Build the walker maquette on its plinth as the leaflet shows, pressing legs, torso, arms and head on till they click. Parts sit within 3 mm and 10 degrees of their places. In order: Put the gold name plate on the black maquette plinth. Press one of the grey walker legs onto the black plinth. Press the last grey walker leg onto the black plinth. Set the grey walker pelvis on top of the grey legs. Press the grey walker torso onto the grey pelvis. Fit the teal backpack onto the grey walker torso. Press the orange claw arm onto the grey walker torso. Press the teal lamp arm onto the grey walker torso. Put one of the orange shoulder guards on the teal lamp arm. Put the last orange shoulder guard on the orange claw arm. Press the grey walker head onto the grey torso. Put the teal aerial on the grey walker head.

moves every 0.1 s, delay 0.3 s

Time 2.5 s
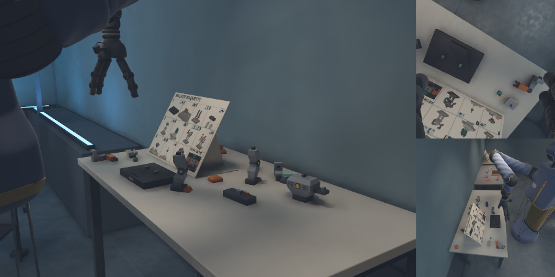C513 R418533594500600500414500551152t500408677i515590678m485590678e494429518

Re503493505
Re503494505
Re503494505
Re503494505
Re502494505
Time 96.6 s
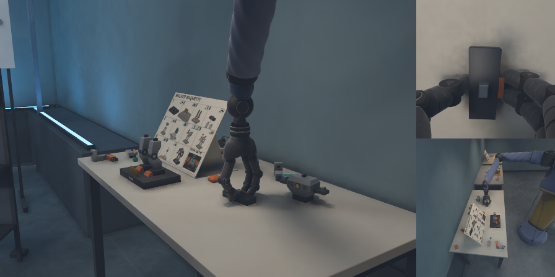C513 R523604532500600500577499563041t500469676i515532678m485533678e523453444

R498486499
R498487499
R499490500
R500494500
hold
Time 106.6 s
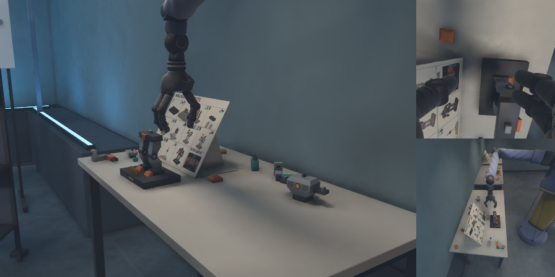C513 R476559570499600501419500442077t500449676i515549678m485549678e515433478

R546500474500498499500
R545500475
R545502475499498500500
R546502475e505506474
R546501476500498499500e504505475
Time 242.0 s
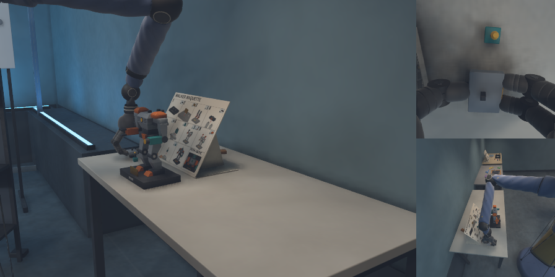C513 R418606656497600498411497455034t500471658i515528660m485527660e463461576

R499486500
R499487499
R499490499
R499494499
hold
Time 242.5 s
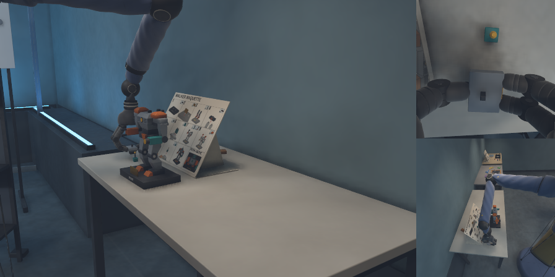C513 R418601656497600499411497455034t500471658i515528660m485527660e463460575

hold
hold
R495485497
R491471493500499500500
R491458485
R492450479499498500500
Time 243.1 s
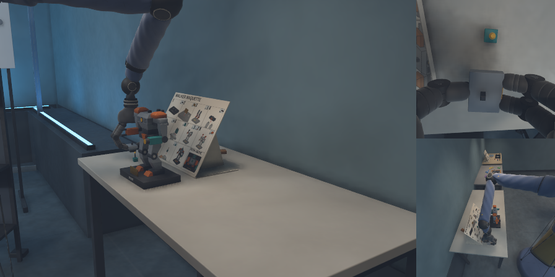C513 R418600656497600499411497455034t500471658i515528660m485527660e463459574

R497448473
R503451469499498501500
R509454466499498501500
R514458465500498500500
R517461463499497500500e490476447
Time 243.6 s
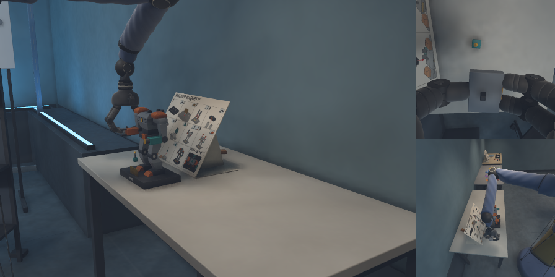C513 R415579648497600499412497453034t500471658i515527660m485527660e464450561

R518462460499498501500e486478443
R519465459499498501500
R520467459
R521470459499498500500
R522470460500497500500
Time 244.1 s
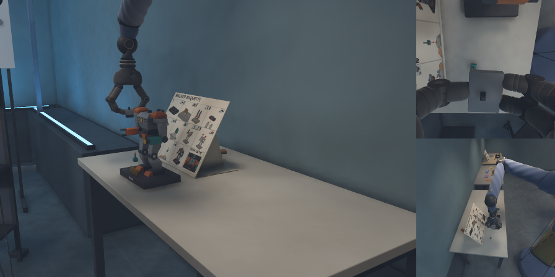C513 R423557628497600499414497449034t500471658i515527660m485527660e459436534

R523470460e473481450
R523470459499498500500e473484454
R524474458499498500500e472484458
R525481458500498500500e470484459
R522497462500498500500e476490470
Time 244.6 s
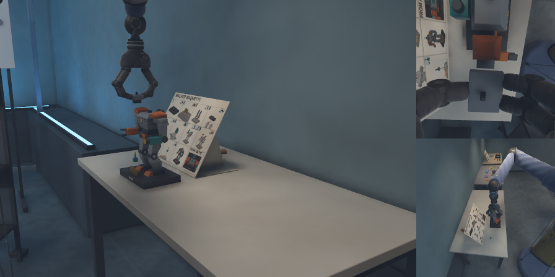C513 R435540607496600499416496446034t500471658i515527660m485527660e446424505

R517513469499498500500e485494480
R510522482e496490498
R504522493e502485508
R500514500e503488507
hold
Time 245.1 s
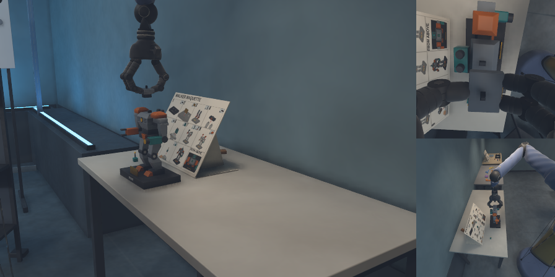C513 R447536586496600498418496442034t500471658i515527660m485527660e433417486

hold
hold
hold
hold
R499499502
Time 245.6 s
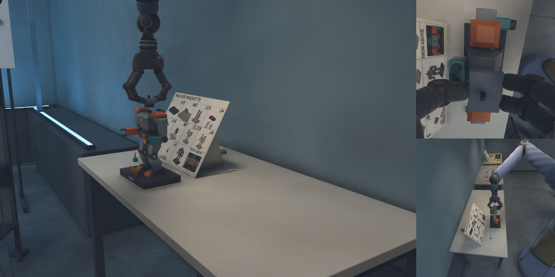C513 R448542584496600498418496442034t500471658i515527660m485527660e433412488

hold
R499499502
hold
hold
hold
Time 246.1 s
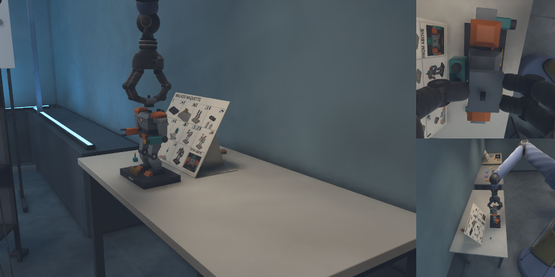C513 R448542584496600498418496442034t500471658i515527660m485527660e433413489

R499502499
R500505499
R500504499
hold
hold
hold
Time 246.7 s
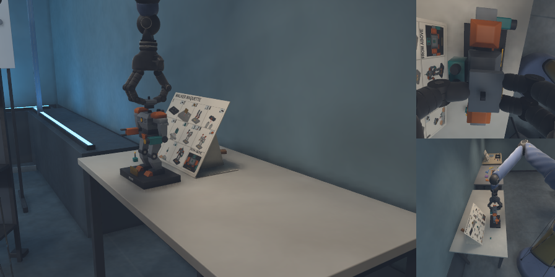C513 R449544584496600498418496442034t500471658i515527660m485527660e434413489

hold
R499501501
R499503501
R499505501
R499506500
R499507500
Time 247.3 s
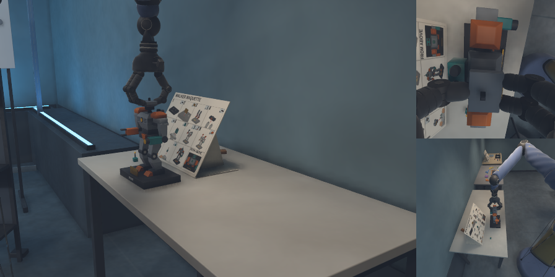C513 R449545584496600498418496442034t500471658i515527660m485527660e434413489

R499508501
hold
hold
hold
R499504500
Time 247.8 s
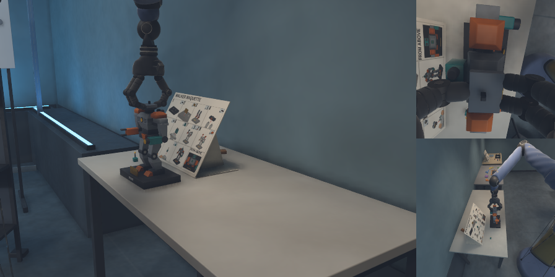C513 R449548584496600498418496442033t500471657i515528659m485527659e435414490

R499505500
R499505500
hold
hold
R500501500
R500497500
R500497500
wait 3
